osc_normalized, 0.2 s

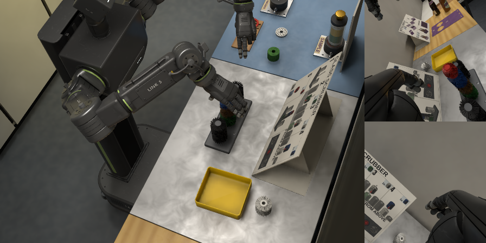R 554 -130 435, 0 0 -100, 100 0 0, 81, tips 13 -10 103, 18 89 104, 3 90 105, -11 90 102, -24 88 86. L 474 175 315, 0 0 -100, -42 91 0, 81, tips 13 11 103, 20 -89 104, 5 -90 105, -8 -34 56, -18 -32 50. Base. Camera 889 -799 1555, -32 43 -84, 90 42 -13

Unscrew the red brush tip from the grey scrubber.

[0.000, 0.000, 0.000, 0.000, 0.000, 0.000, -1.00, 0.000, 0.000, 0.000, 0.000, 0.000, 0.000, 0.000, 0.000, 0.000, 0.000, 0.000, 0.000, 0.000, 0.000, 0.000, -0.003, -0.111, -0.041, 0.006, 0.003, -0.216, -1.00, 0.000, 0.000, 0.000, 0.000, 0.000, 0.000, 0.000, 0.000, 0.000, 0.000, 0.000, 0.000, 0.000, 0.000, 0.000, 0.000, 0.000, 0.000]
